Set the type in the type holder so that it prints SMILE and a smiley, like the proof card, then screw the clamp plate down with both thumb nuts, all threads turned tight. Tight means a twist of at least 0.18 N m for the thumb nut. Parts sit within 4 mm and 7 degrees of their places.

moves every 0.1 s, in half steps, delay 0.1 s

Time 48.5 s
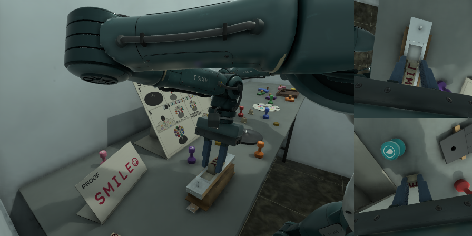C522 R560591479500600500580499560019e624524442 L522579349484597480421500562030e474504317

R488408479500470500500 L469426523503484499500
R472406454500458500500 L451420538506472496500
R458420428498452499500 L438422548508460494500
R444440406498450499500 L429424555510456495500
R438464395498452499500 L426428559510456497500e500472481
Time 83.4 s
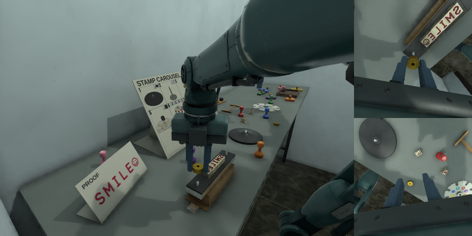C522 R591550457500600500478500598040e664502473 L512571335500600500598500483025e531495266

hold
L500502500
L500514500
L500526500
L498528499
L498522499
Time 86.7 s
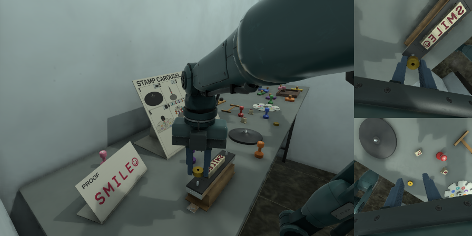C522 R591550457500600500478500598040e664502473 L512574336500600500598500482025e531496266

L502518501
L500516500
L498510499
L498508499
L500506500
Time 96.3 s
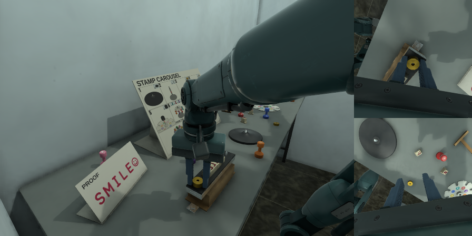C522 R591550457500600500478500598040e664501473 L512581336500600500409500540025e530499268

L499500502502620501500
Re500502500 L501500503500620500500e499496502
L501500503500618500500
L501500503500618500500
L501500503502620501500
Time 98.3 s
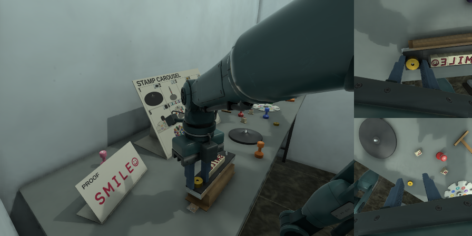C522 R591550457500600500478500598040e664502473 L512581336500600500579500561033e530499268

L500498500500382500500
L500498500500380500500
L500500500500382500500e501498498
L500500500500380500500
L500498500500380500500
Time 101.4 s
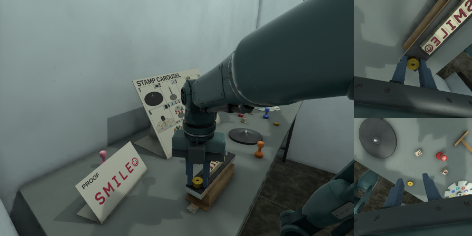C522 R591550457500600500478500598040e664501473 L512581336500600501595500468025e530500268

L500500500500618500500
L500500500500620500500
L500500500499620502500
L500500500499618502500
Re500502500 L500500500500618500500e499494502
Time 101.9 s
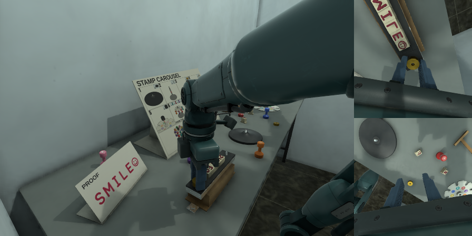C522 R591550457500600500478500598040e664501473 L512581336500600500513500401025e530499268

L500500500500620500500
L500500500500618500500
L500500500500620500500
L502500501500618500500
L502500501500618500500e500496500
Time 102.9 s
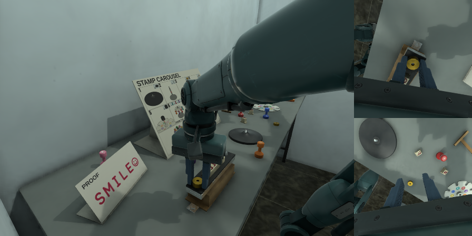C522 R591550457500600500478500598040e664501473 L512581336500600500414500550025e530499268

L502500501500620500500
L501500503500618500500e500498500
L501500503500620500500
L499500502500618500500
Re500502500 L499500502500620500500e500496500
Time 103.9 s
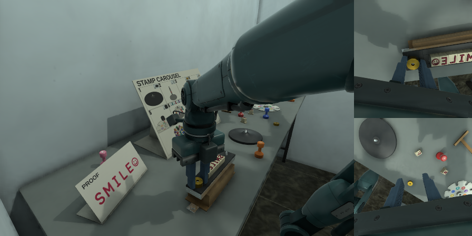C522 R591550457500600500478500598040e664502473 L512581336500600500590500543025e530499268

hold
hold
L500500500500500500515
L500500500500500500508
hold
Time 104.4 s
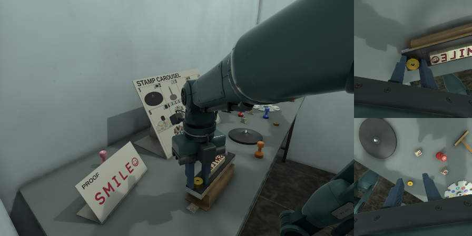C522 R591550457500600500478500598040e664502473 L512581336500600500592500539032e530499268

L500500500
L500500500500490500500
L500500500500450500500e500496500
L500500500500406500500
L500500500500386500500
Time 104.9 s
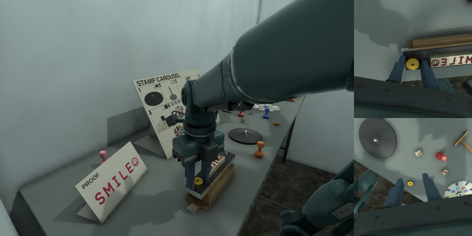C522 R591550457500600500478500598040e664501473 L512581336500600500579500561033e530499268

Re500502500 L500502500501382498500e499498502
L500500500501380498500
L500498500500382500500
L500500500500382500500
L501500498500380500500e501498498
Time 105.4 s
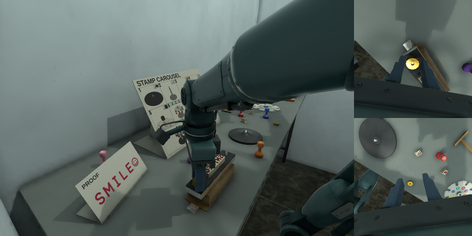C522 R591550457500600500478500598040e664501473 L512581336500600500480500598033e530499268

L501500498500382500500
L500500500500380500500
L500500500500382500500
Re500502500 L500500500500382500500e499498502
L500500500500382500500
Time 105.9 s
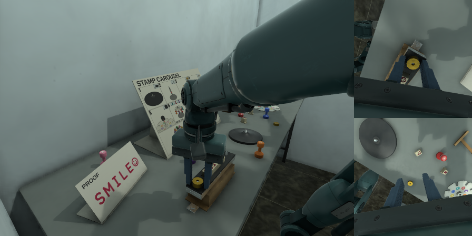C522 R591550457500600500478500598040e664501473 L512581336500600500403500525033e530499268

L499500502500380500500
Re500502500 L500500500500382500500e500498500
L500500500500382500500
L500500500500382500500
L500500500500382500500
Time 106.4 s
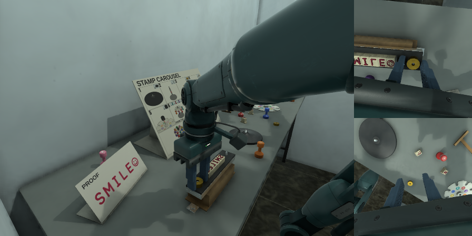C522 R591550457500600500478500598040e664502473 L512581336500600500435500424033e530499268

L500500500500382500500e501500498
L500500500500382500500
L500500500500380500500e500498500
L500502500500380500500
L500500500500382500500
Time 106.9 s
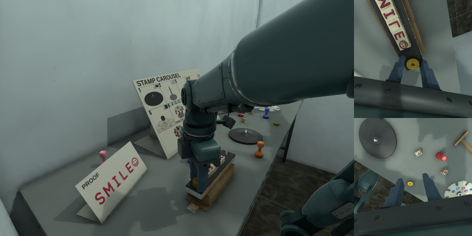C522 R591550457500600500478500598040e664501473 L512581336500600500540500408033e530499268

Re500502500 L500500500500382500500e500498500
L500500500500380500500
L500500500500390500478
L500500500500430500500
L500500500500474500500
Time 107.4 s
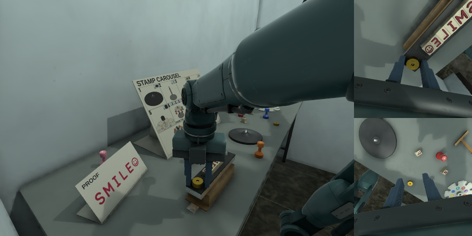C522 R591550457500600500478500598040e664502473 L512581336500600500599500488029e530500268

hold
hold
hold
L500500500500550500500
Re500502500 L500500500500600500500e499494502
L502500501500618500500
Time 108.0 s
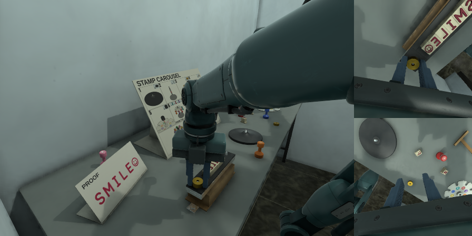C522 R591550457500600500478500598040e664501473 L512581336500600500595500469025e530500268

L502500501500620500500
L502500501500618500500
L500500500500620500500e500498500
L500500500500620500500
L500500500500618500500
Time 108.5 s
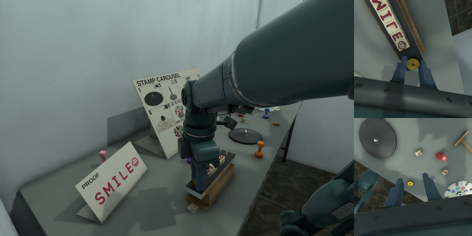C522 R591550457500600500478500598040e664502473 L512581336500600500514500401025e530499268

L499500502500620500500e501496504
L499500502500618500500
L499500502500620500500
L500500500500618500500
L502500501500620500500e500498500
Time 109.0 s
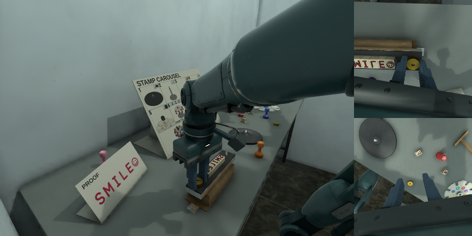C522 R591550457500600500478500598040e664502473 L512581336500600500417500445025e530499268

L500500500500618500500
L499500502502620501500
Re500502500 L499500502502618501500e499496502
L499500502500618500500
L499500502500618500500
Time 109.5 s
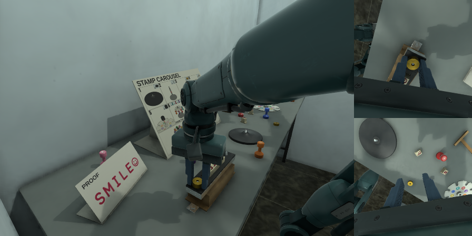C522 R591550457500600500478500598040e664502473 L512581336500600500414500551025e530499268

L501500503500620500500
L502500501500620500500e500498500
L502500501502620501500
L501500503502618501500
Re500502500 L501500503500620500500e499496502
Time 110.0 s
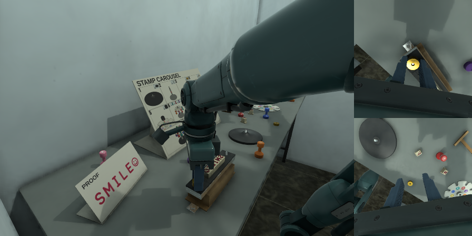C522 R591550457500600500478500598040e664502473 L512581336500600500507500600025e530499268

L501500503500620500500
L502500501500618500500
L502500501500610500500
L502500501500570500500
L502500501500524500500
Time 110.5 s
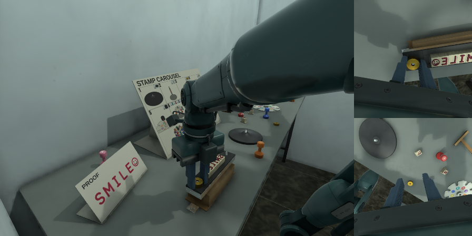C522 R591550457500600500478500598040e664502473 L512582336500600500590500543025e530499268

hold
hold
L502500501500500500515
L502500501500500500508
hold
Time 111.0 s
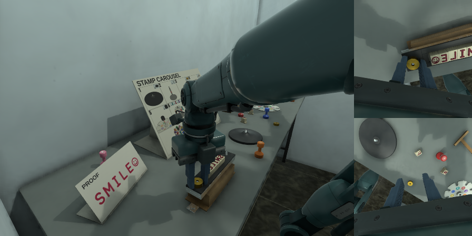C522 R591550457500600500478500598040e664502473 L512582336500600501592500538030e530499268

hold
L500500500500490500500
L500500500500450500500e500496500
L501500498500408500500
L498500499500388500500
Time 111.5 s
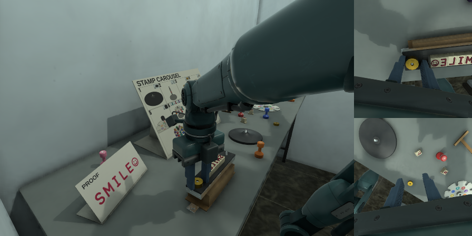C522 R591550457500600500478500598040e664502473 L512581336500600501580500560033e530499268

Re500502500 L498502499500382500500e500498500
L500502500500382500500
L502500501500382500500
L500500500500384500500
L501500498501382498500e501500496
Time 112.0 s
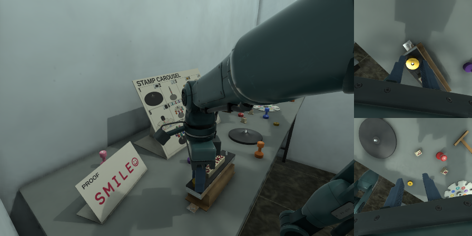C522 R591550457500600500478500598040e664502473 L512582336499600500483500599033e530499268

L501500498500382500500
L500500500500382500500
L500500500500384500500e500498500
L498500499500384500500
L499500502500384500500
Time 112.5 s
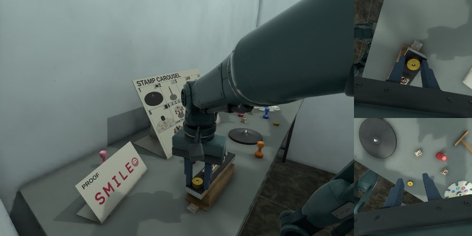C522 R591550457500600500478500598040e664501473 L512582336500600500404500529033e530499268

Re500502500 L500500500500382500500e500500500
L500500500500382500500
L500500500500384500500
Re500502500 L500500500500382500500e500498500
L500500500500382500500
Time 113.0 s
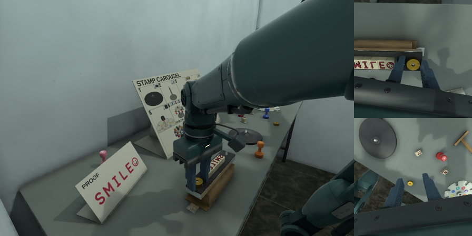C522 R591550457500600500478500598040e664501473 L512582336500600500431500427033e530500268

L499500502500384500500
L500500500500384500500
Re500502500 L500500500500384500500e500498500
L500500500500390500478
L500500500500432500500
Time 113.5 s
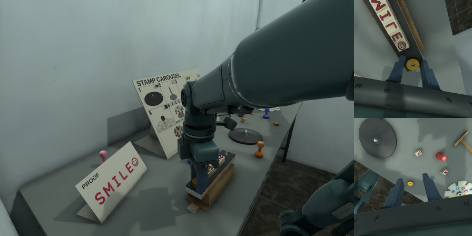C522 R591550457500600500478500598040e664502473 L512582336500600500533500405033e530500268

hold
hold
L500500500500500500500
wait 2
L500500500500548500500
L500502500500598500500
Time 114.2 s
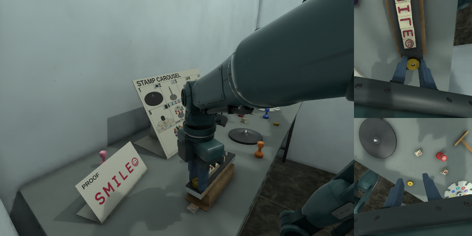C522 R591550457500600500478500598040e664502473 L512582336500600500547500412024e530500268

L500502500500616500500e501494504
L500502500500616500500
L500502500500616500500
L500502500500618500500
L502502501500616500500
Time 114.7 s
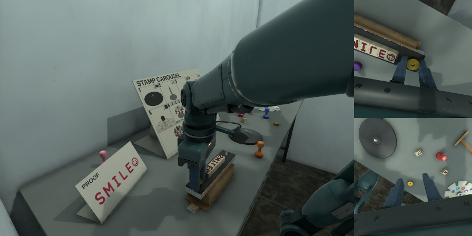C522 R591550457500600500478500598040e664502473 L512582336500600500444500417024e530499268

L501502503499616502500e499496502
L501502503500616500500
L501502503500620500500
L502502501500618500500
L501502503500618500500
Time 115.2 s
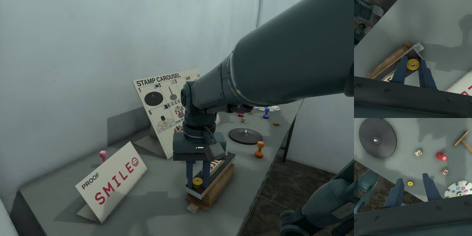C522 R591550457500600500478500598040e664501473 L512582336500600500401500512024e530499268

Re500502500 L501502503500618500500e499494502
R500500500 L500500500500486500500
hold
hold
hold
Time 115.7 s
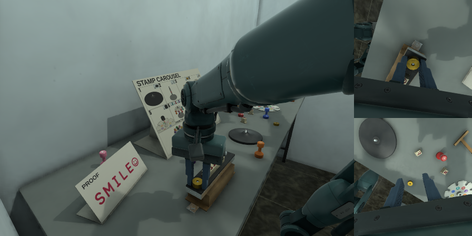C522 R591550457500600500478500598040e664502473 L512582336500600500407500537025e530499268

hold
L500500500500522500500
L500500500500544500500
L502500501500554500500
L502500501500554500500
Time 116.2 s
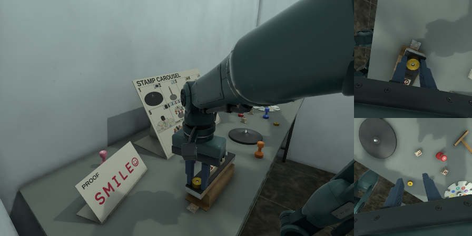C522 R591550457500600500478500598040e664502473 L512582336500600500416500555025e530499268

L502500501500554500500
L500500500500550500500
L500500500500532500500
hold
hold
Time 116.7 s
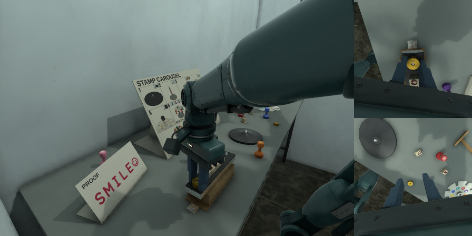C522 R591550457500600500478500598040e664502473 L512582336499600500443500582025e530499268

L500500500500502500515
hold
hold
hold
hold
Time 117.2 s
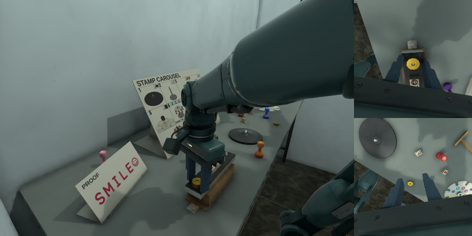C522 R591550457500600500478500598040e664502473 L512582336500600500444500583040e530499268

hold
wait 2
R516510497500502500505 L499480502
R534524495 L496460501500498500500
R556538492500504500500 L480438495500492500500
R575552491500508500500 L459424490500486500500
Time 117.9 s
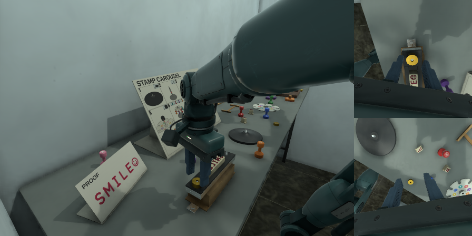C522 R596553456500600500479500598045e668500472 L511576336500600500443500582040e530498268

R589564489500512500500 L435418485500474500500
R589570489500512500500 L419424482500464500500
R578568490 L412428484500464500500e498468516
R558558493500502500500 L416438485500468500500
R536544496500502500500 L432452488500476500500
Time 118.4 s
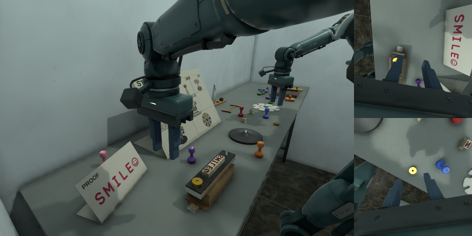C522 R618571454500600500487500599045e686488463 L491555332499600500423499564040e531490268

R514530496 L457470491498484499500
R505522498 L478486496
R501516498 L492496499
R500510500
hold
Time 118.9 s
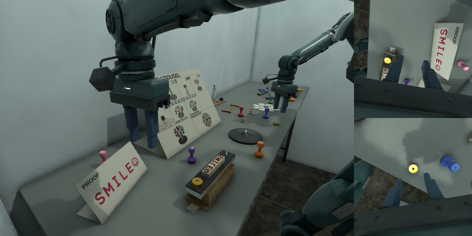C522 R621578453500600500488500599045e686487462 L483549331500600500417500556040e530487272

hold
hold
R500518500
R500538500500500500492
R499550502
R499554502
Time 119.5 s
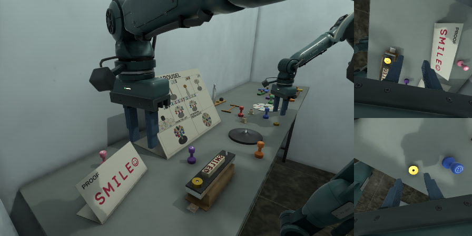C522 R621583453500600500488500599044e684489464 L483549330500600500417500556040e530487272

R500548500
R501538498
R500526500
R500518500
R502514501
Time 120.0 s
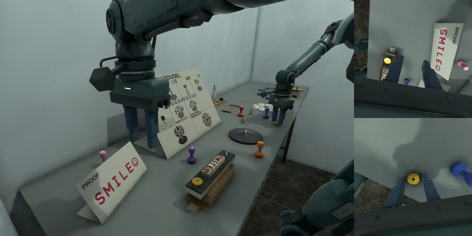C522 R621594453500600500488500599037e679494467 L483549331500600500417500556040e530487272

R500512500
R500508500
hold
hold
R500498500500500500474
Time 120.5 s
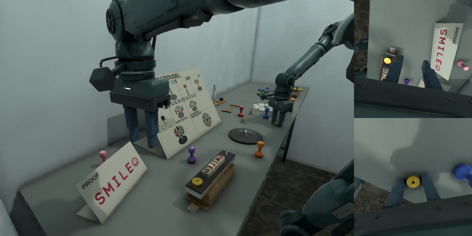C522 R621597453500600500488500599037e678495468 L483549331500600500417500556040e530487272

hold
R500500500
hold
hold
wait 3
R501480498
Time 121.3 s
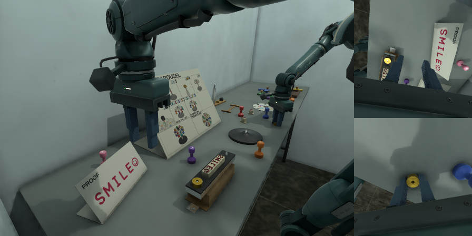C522 R621596453500600500488500599025e678495468 L483549331500600500417500556040e530487272

R499458497500496500500
R494434494499470502500e528478482
R486418486498440499500e531480484
R470420470500422500500
R454430452500412500500
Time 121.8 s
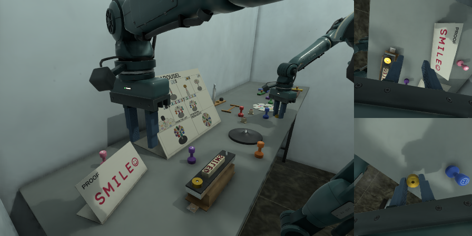C522 R620583451500600500466500594025e683490465 L483549331500600500417500556040e530487272

R442448443500408500500
R438464442498408499500
R432474433498408499500
R427478425500410500500
R421484419500410500500 L500500500
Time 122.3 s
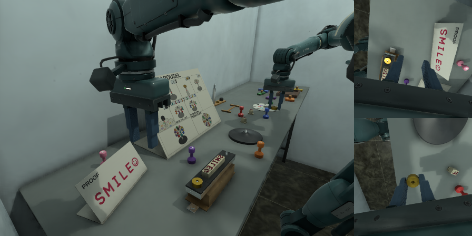C522 R605570436500600499407500536025e670501471 L483549331500600500417500556040e530487272

R416490413500408500500e349572508
R415492412499410502500
R414490414499410502500
R414490414500408500500
R414492414500408500500
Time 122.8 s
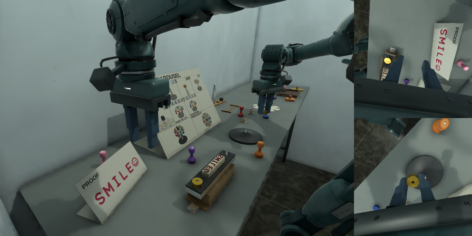C522 R582566413500600500412500453025e630518471 L483549331500600500417500556040e530487272

R415490412497410501500
R418488414497410501500
R421490419499408502500
R422494421499408502500
R426496429497410501500
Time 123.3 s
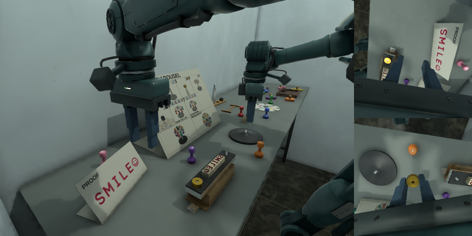C522 R560564390501600500479500402025e597520454 L483549331500600500417500556040e530487272

R432498435497412501500
R437502437499422502500
R442506441499436502500
R455514454499454502500
R468520470499470502500
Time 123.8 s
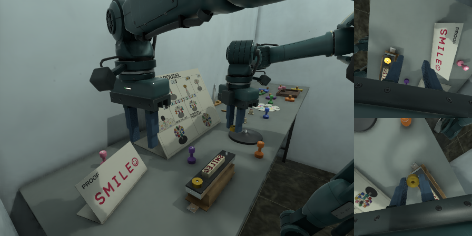C522 R542564372501600500552500415025e580516436 L483549331500600500417500556040e530487272

R484522486497486501500
R494522498
R499520502
R501518503
R500512500
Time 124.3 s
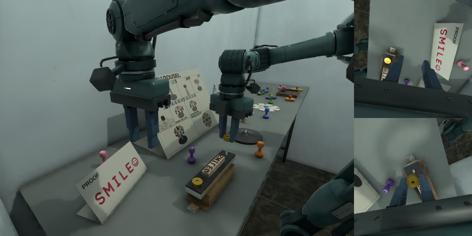C522 R537569368501600500564499423025e578518431 L483549331500600500417500556040e530487272

R500504500
hold
hold
R501512498
R499524496502500501500
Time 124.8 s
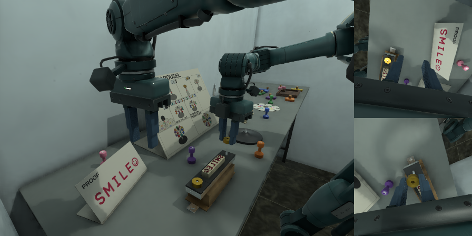C522 R537571368501600500563499423025e579519431 L483549331500600500417500556040e530487272

R499528496
R500522500
R502518501
R500514500
R500510500
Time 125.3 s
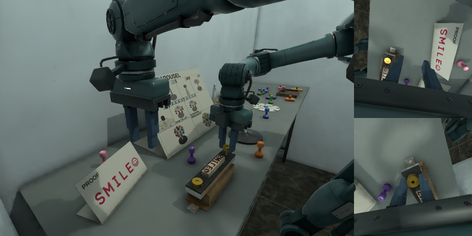C522 R537577368501600500563500423025e579521430 L483549331500600500417500556040e530487272

R500506500
R502506501
R501506498
R500506500
R500506500
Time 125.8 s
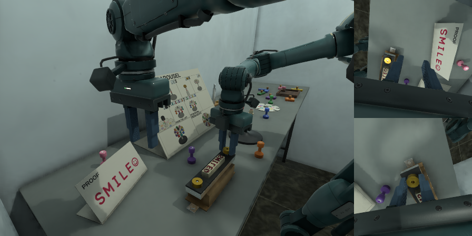C522 R537579368500600500563500423025e579522430 L483549331500600500417500556040e530487272

R500506500
R500506500
hold
hold
R500500500500548500500
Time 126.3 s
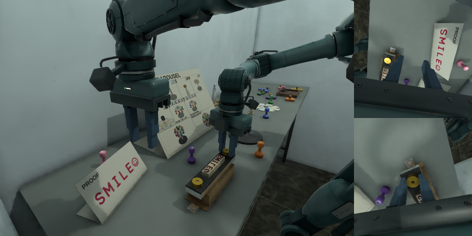C522 R537581368500600500563500423025e579523430 L483549331500600500417500556040e530487272

R500500500500598500500
R500500500500614500500e508526494
R500500500500614500500
R500500500500616500500
R500500500500618500500
